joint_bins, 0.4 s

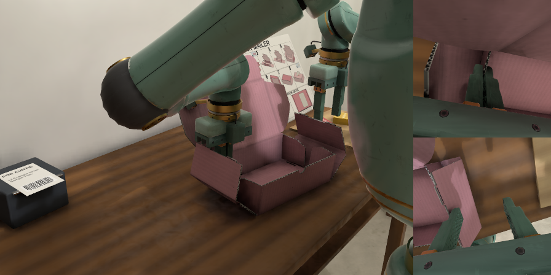R joints 41 21 -54 106 97 -140 104, 395 -95 124, 1 0 -100, 18 -98 0, 58. L joints 41 43 -66 109 84 -106 101, 370 203 57, -1 0 -100, 16 -99 0, 2. Torso joints 390. Base. Camera -317 619 463, 81 -44 -38, -48 -88 0

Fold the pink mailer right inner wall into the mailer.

131 124 125 126 130 126 134 135 128 128 128 129 129 127 129 0 128 128 128 128
